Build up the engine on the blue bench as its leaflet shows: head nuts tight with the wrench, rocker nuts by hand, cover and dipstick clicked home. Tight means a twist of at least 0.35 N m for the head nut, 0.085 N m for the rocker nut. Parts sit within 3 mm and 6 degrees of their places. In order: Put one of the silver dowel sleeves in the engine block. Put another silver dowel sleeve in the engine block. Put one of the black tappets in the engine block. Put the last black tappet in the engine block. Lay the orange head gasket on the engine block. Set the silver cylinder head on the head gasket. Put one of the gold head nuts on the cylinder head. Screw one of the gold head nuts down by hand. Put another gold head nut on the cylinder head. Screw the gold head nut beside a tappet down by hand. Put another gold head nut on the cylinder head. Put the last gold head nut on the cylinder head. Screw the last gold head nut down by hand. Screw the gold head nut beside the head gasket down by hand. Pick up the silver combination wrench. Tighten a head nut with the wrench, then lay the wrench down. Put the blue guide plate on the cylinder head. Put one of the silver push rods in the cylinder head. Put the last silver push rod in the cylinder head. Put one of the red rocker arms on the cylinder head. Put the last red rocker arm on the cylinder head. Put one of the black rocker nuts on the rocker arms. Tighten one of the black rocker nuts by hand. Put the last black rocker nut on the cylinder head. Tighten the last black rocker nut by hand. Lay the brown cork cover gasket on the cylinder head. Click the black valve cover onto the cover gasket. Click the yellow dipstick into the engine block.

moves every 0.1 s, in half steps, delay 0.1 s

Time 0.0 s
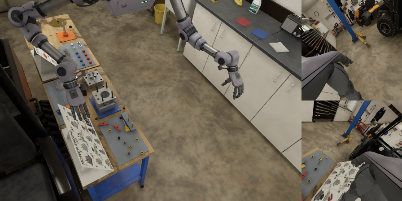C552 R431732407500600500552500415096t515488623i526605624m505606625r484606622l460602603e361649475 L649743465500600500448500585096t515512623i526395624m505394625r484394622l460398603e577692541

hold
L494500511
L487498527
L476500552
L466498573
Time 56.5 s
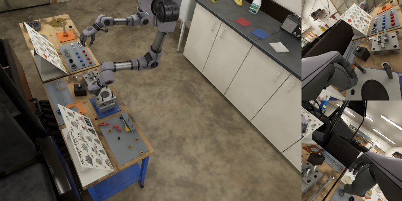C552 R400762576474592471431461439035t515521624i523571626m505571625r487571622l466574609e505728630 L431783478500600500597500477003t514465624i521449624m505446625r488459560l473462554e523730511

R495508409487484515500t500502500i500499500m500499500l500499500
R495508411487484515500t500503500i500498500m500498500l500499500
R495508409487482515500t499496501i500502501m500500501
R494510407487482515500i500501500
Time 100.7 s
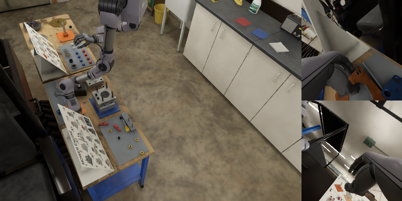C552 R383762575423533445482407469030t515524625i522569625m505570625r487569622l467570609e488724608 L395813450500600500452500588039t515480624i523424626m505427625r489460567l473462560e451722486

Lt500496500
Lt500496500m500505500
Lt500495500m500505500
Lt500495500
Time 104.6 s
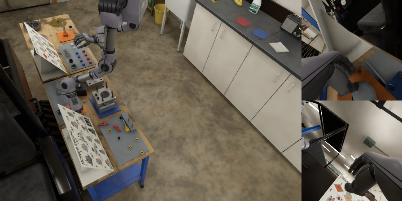C552 R383762575423533445482407469030t515524625i522569625m505570625r487569622l467570609e488724608 L398813451500600501452500588036t515478624i523426625m505427625r489460564l473462556e454722486

Lt500501500
hold
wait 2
L500494500
L500486502500498500500
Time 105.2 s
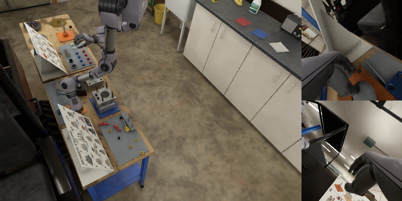C552 R383762575423533445482407469030t515524625i522569625m505570625r487569622l467570609e488724608 L397813452500600500452500588042t515482624i523425625m505425625r489460566l473463559e454722486

L499476504500492500500
L500470508500484500500
L499468513500476500500
L499472516500470500500
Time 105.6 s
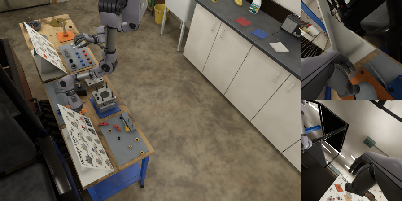C552 R383762575423533445482407469030t515524625i522569625m505570625r487569622l467570609e488724608 L397807453500600500445500584042t515482624i523425625m505425625r489460566l473463559e456722485

L499478515500474500500
L498486511500482500500
hold
L500498502
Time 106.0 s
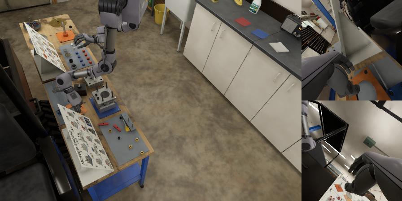C552 R383762575423533445482407469030t515524625i522569625m505570625r487569622l467570609e488724608 L397804455499600500433499574042t515482624i523425625m505425625r489460566l473463559e454722485

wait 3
Lt500503501i500495502m500504498
Lt500512501i501486502m500519487
Lt500522500i502480501m500527471
Lt501524498i502477498m500525456
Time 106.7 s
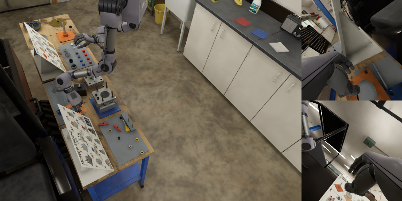C552 R383762575423533445482407469030t515524625i522569625m505570625r487569622l467570609e488724608 L397803456500600500432499574045t514486625i524419627m505432621r489460566l473463559e454722485

Lt501519497m500513468
Li501491498m500505483
Lt500505499m500501494
Lm500500495
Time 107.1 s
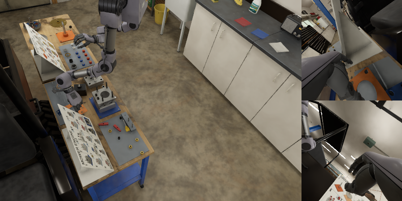C552 R383762575423533445482407469030t515524625i522569625m505570625r487569622l467570609e488724608 L397803455500600500432499574069t515510623i526396625m505457579r489460566l473463559e454722485

hold
hold
Lt500499500i500504501
L502502500t500496501i499507501
L503504497t500492502i499510501
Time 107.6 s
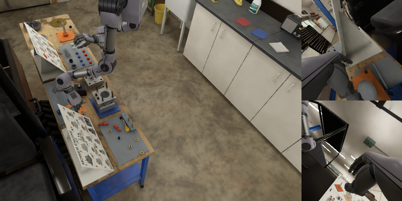C552 R383762575423533445482407469030t515524625i522569625m505570625r487569622l467570609e488724608 L397803455500600500432499574070t515512623i526397625m505457574r489460566l473463559e454722485

L503508497t500490501i499510500
L503508497t500489501i499510497
L504506499t500489497i499510492
L506506499t500489492i500510488
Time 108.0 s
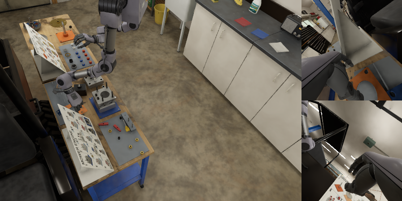C552 R383762575423533445482407469030t515524625i522569625m505570625r487569622l467570609e488724608 L398805455500600500432499574051t515500625i524412624m505457574r489460566l473463559e454722485

L506508499t500489487i500510487
L505508497t500490486i500504493
L505508497t500495492i500504496
L505506497t500496496i500503499
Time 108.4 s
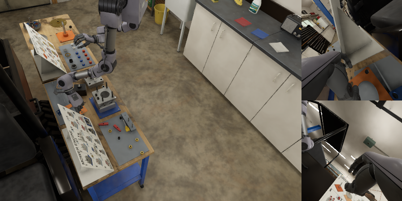C552 R383762575423533445482407469030t515524625i522569625m505570625r487569622l467570609e488724608 L399806455500600500432499574031t516485611i524422611m505457574r489460566l473463559e455722485

L503506497t500500501i500501499
L503506497t500496499i500504499m500500498r500500499l500500499
L503506497t500499499i500501500m500500499r500500501l500499500
Lt500499500i500502500r500499500
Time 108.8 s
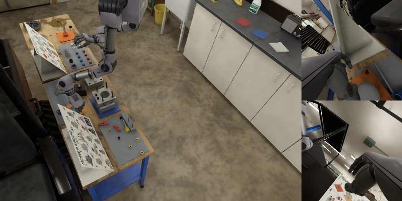C552 R383762575423533445482407469030t515524625i522569625m505570625r487569622l467570609e488724608 L400808454500600500432499574026t516483609i523426609m505457573r489460565l473463559e455722485

L502504500t500500499i500499500m500500501r500500501l500500501
hold
hold
hold
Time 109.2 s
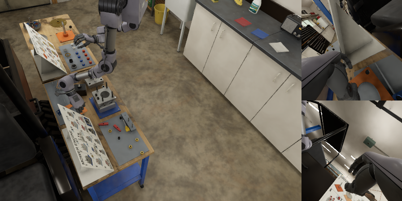C552 R383762575423533445482407469030t515524625i522569625m505570625r487569622l467570609e488724608 L401808454500600500432499574026t516482608i523426609m505457574r489460566l473462560e455722485

L500504500
L502508502
L503514503
L503518503
L503520503
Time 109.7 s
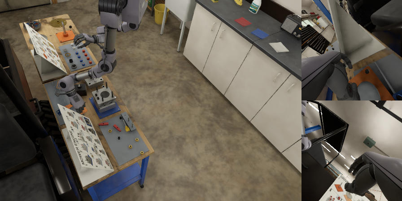C552 R383762575423533445482407469030t515524625i522569625m505570625r487569622l467570609e488724608 L401810454500600500432499574026t516482608i523425609m505457574r489460566l473462560e454722486

L505520503
L502520502
L500520500
L498518500
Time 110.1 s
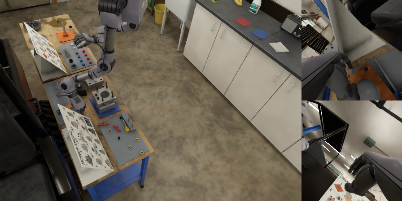C552 R383762575423533445482407469030t515524625i522569625m505570625r487569622l467570609e488724608 L402814455500600500432499574026t516482608i523425609m505457574r489460566l473462560e452722487

L500516500
L500512500
L500508500
L500506500t500500501
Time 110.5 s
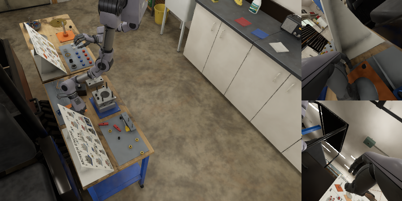C552 R383762575423533445482407469030t515524625i522569625m505570625r487569622l467570609e488724608 L401818455500600500432500574026t516482608i523426609m505457574r489460566l473462560e449722488

Li500500501
hold
Lt500500501
Lt500498501
Lt500494500i500504501
hold
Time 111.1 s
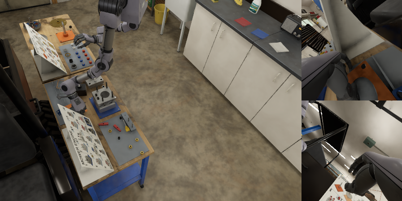C552 R383762575423533445482407469030t515524625i522569625m505570625r487569622l467570609e488724608 L401818455499600500432499574025t515481608i523426609m505457574r489460566l473462560e449722489

hold
Li500504501
Lt500504501i500504501
Li500504501
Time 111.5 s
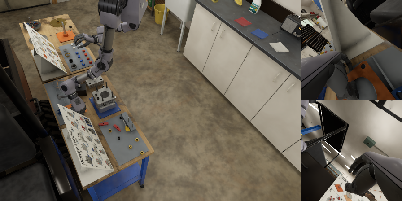C552 R383762575423533445482407469030t515524625i522569625m505570625r487569622l467570609e488724608 L401818454499600500432500574017t515476608i523431609m505457574r489460566l473462560e449722489

Li500504501
Li500504501
Li500504501
L501504504t500499500i500501500
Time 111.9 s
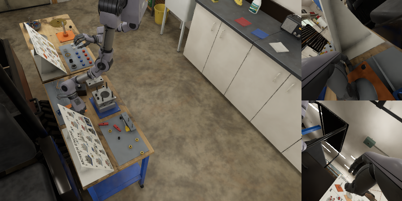C552 R383762575423533445482407469030t515524625i522569625m505570625r487569622l467570609e488724608 L401818454499600500432500574018t515479608i522436609m505457574r489460566l473462560e449722488

Lt500496500i500502499m500500498r500499498l500500498
Lm500500497r500500497
Lt500496500i500503499m500500497r500500497l500500497
L504502501i500504499m500500497r500500497
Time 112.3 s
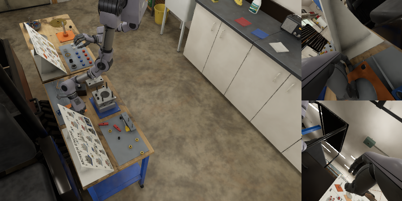C552 R382762575423533445482407469030t515524625i522569625m505570625r487569622l467570609e488724608 L401818455499600500432499574015t516476608i522436609m505457572r489460564l473462558e449722489

L507500503m500500497l500500498
L509498504500500498500r500499498l500499498
L511498506
L509498506
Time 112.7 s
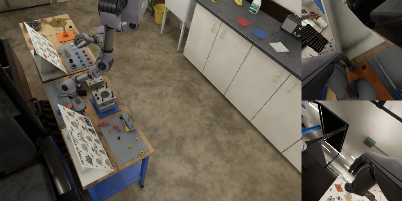C552 R383762575423533445482407469030t515524625i522569625m505570625r487569622l467570609e488724608 L402817455500600500432500574014t516475609i522436609m505456569r489459561l473462555e450722489

L505496505
L505494503
L503492503
L504490501t500496498i499506498
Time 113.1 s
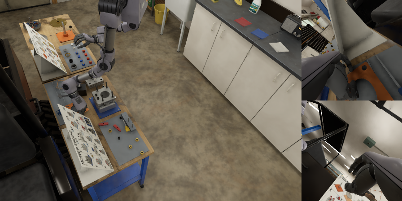C552 R383762575423533445482407469030t515524625i522569625m505570625r487569622l467570609e488724608 L403816456500600500432500574014t515475609i522437609m505457569r489459561l473462555e452722489

L500490502
L500492500
L500494500
L502496500i500504499
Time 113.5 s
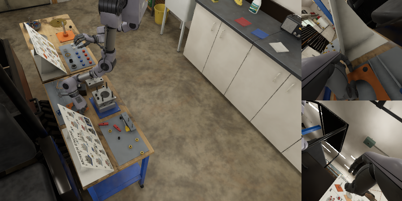C552 R383762575423533445482407469030t515524625i522569625m505570625r487569622l467570609e488724608 L403815456500600500432500574013t515475609i522438609m505457569r489459561l473462555e454723488

hold
L500498500
hold
hold
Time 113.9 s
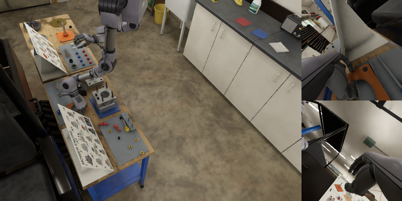C552 R383762575423533445482407469030t515524625i522569625m505570625r487569622l467570609e488724608 L404814456500600500432500574012t515474609i522437610m505457569r489459561l473462555e454723488

hold
R500496500 L500496500
R500484500e500484500 L500482500e502484500
R500466500e500466500 L500466500e502466500
R500450500e502456500 L500452498e503456497
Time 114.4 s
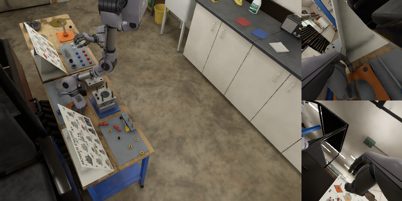C552 R383760575423533445482407469030t515524625i522569625m505570625r487569622l467570609e488723608 L404812456500600500432500574012t515474609i522437610m505457569r489459561l473462555e455722488

R500446500e506456499 L500448500e505456497
R500452500e504456499 L502452500e505458497
R500458500e500458500 L498456500e502458500
R498462500e496458501 L498462500e498458500
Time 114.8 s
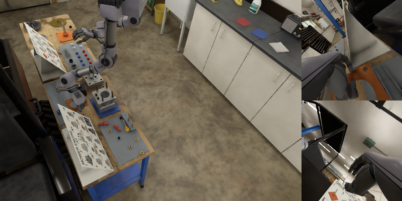C552 R383749575423533445482407469030t515524625i522569625m505570625r487569622l467570609e489714608 L404802456500600500432500574012t515474609i522437610m505457569r489459561l473462555e456713487

R500474500e490460502 L498474500e491460504
L500490500
R500500500
hold
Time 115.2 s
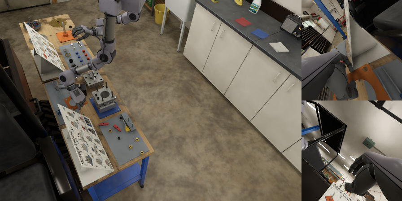C552 R382745575423533445483407469030t515524625i522569625m505570625r487569622l467570609e488707608 L403797456500600500432500574012t515474609i522437610m505457569r489459561l473462555e454705488

hold
hold
L500484500
L500466500
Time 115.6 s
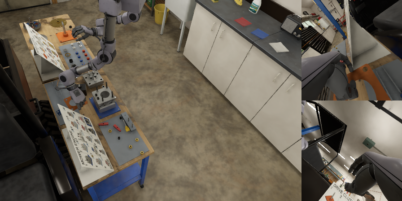C552 R383745575423533445482407469030t515524625i522569625m505570625r487569622l467570609e488707608 L404797456500600500432500574012t515474609i522437610m505457569r489459561l473462555e454706488

L500444498
L500430498
L500424500
L500426502502502500500
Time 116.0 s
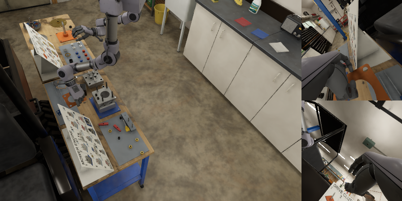C552 R383745575423533445483407469030t515524625i522569625m505570625r487569622l467570609e488707608 L404785456500600500432500574012t515474609i522437610m505457569r489459561l473462555e460705485

L501436506500510500500
L502450510500522500500
L503470516500528500500
L501482516500532500500
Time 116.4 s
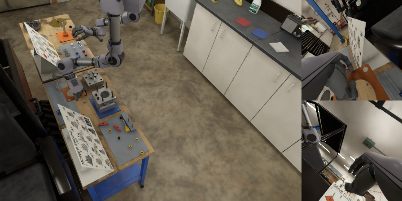C552 R383745575423533445482407469030t515524625i522569625m505570625r487569622l467570609e488707608 L404773458499600500440500580012t515474609i522437610m505457569r489459561l473462555e467705482

L499490515500534500500
L501492516500534500500t502497498
L501490516500534500500
L503490516500534500500
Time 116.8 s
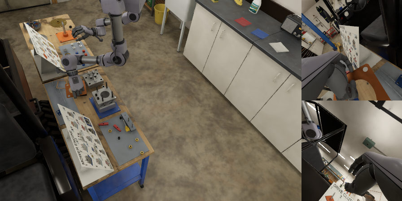C552 R383745575423533445482407469030t515524625i522569625m505570625r487569622l467570609e488707608 L404771461500600500461500592012t515474609i522437610m505457569r489459561l473462555e473705485

L501490516500534500500
L503492516500534500500
L502490518500534500500
L503490516500532500500
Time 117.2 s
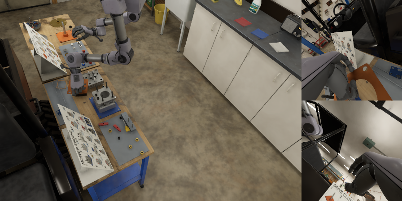C552 R383745575423533445482407469030t515524625i522569625m505570625r487569622l467570609e488707608 L405769464500600500485500599012t516474609i522437610m505457569r489459561l473462555e480704488

L501490516500534502500
L501492516502534502500
L505492515502534500500
L505494513500534500500
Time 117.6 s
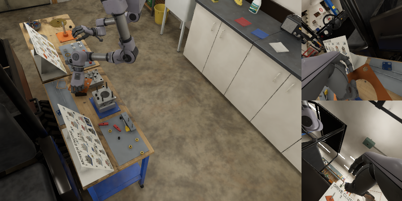C552 R383745575423533445482407469030t515524625i522569625m505570625r487569622l467570609e488707608 L405767468500600500509500600012t516474609i522437610m505457569r489459561l473462555e487703490

L509496514500532502500
L511498514500532502500
L511500514500534500500
L509500514500534500500
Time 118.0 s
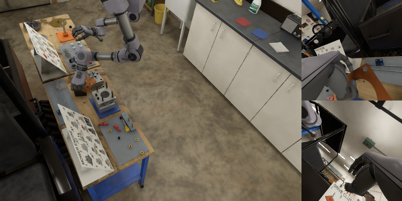C552 R383745575423533445482407469030t515524625i522569625m505570625r487569622l467570609e488707608 L407766471500600500532500595012t516474609i522437610m505457569r488459561l473462555e494700491

L511500514502534500500
L513500514502534500500
L511500514500532502500
L511500514500534502500
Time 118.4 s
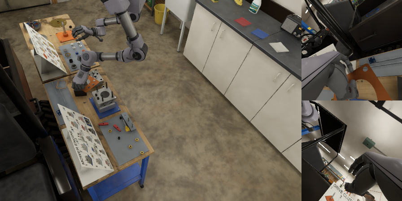C552 R383745575423533445482407469030t515524625i522569625m505570625r487569622l467570609e488707608 L409766474500600500555500584012t516474608i522437610m505457569r489459561l473462555e501697490

L511498514500534500500
L513498512502534500500
L513500514502534500500
L513500514500534500500
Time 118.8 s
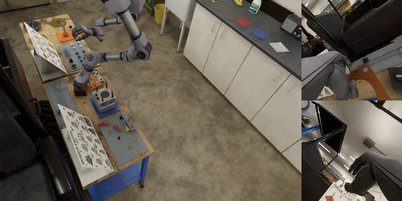C552 R383745575423533445482407469030t515524625i522569625m505570625r487569622l467570609e488707608 L411766476500600500573500568012t516474608i522438610m505457569r489459561l473462555e507694489

L511500514500534500500
L511500514502534502500
L511498512502534502500
L511498512500534500500
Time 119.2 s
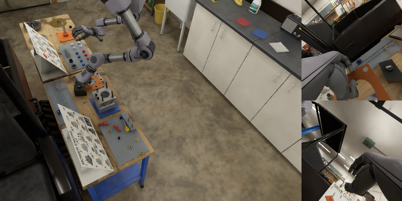C552 R383745575423533445482407469030t515524625i522569625m505570625r487569622l467570609e488707608 L414766479500600500588500548012t516474608i522438610m505457569r489459561l473462555e511690486

L509500514500532500500t500498499i500505498
L511500514500532500500
L515500513502534500500
L517500511502534500500
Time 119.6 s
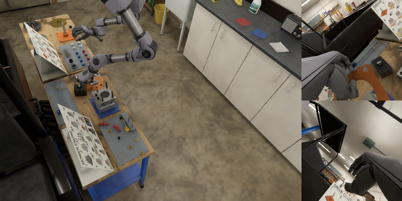C552 R383745575423533445482407469030t515524625i522569625m505570625r487569622l467570609e488707608 L416766482500600500596500526012t516474609i522438610m505457569r489459561l473462555e514687483

L518502508502534500500
L518502506502534500500
L520502506502534500500
L522500506502534498500
